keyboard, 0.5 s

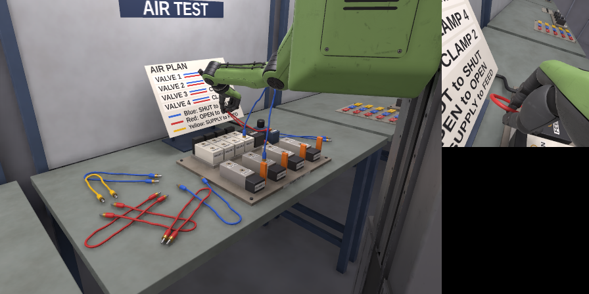R 23 355 1215, -15 95 28, 81 -4 58, 0, tips 20 39 124, 21 53 125, 6 33 91, -9 32 92. Base. Camera 1361, 0 39 92, 100 0 0

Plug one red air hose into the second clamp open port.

> d18 r43 s11 e8 l3
